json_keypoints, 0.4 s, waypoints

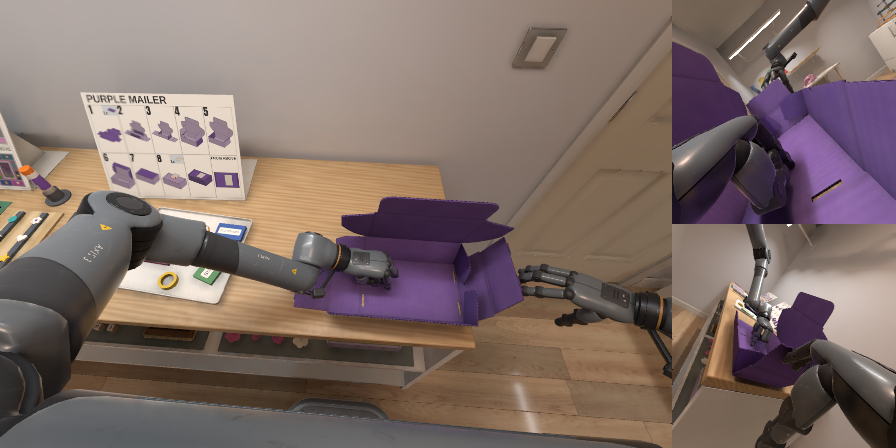R 373 -401 927, 21 37 -90, 44 79 43, 96, tips 17 -13 122, 29 106 123, 6 108 124, -18 107 121. L 436 -97 833, 1 -48 -88, -2 88 -48, 0, tips 23 -44 81, 24 -50 125, 6 -44 75, -13 -40 67. Base. Camera 122 5 1503, 59 5 -81, 8 -100 0
{"right": {"points": [347.8, -445.3, 1035.7, 347.4, -446.6, 902.5, 398.6, -355.0, 951.9], "thumb": [16.9, -12.7, 121.9], "index": [29.1, 106.1, 123.4], "middle": [5.6, 107.5, 124.1], "ring": [-18.0, 106.9, 120.6]}, "left": {"points": [435.6, -39.3, 938.4, 436.1, -88.1, 828.4, 436.4, -105.6, 838.0], "thumb": [23.3, -43.7, 80.6], "index": [23.7, -49.6, 124.5], "middle": [5.6, -43.6, 75.4], "ring": [-13.1, -40.4, 67.1]}, "base": [0.0, 0.0, 0.000]}

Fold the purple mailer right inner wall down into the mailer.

{"right": {"points": [357.3, -432.5, 1045.5, 355.0, -437.4, 912.4, 402.8, -342.5, 958.5], "thumb": [17.0, -12.5, 121.9], "index": [29.3, 108.9, 122.4], "middle": [5.6, 107.5, 124.7], "ring": [-17.9, 107.0, 120.6]}, "left": {"points": [434.7, -39.0, 932.7, 435.2, -86.8, 822.2, 435.5, -104.5, 831.7], "thumb": [23.4, -44.1, 80.5], "index": [23.7, -50.7, 124.6], "middle": [5.6, -43.6, 75.3], "ring": [-13.0, -40.4, 67.0]}, "base": [0.1, 0.0, 0.000]}
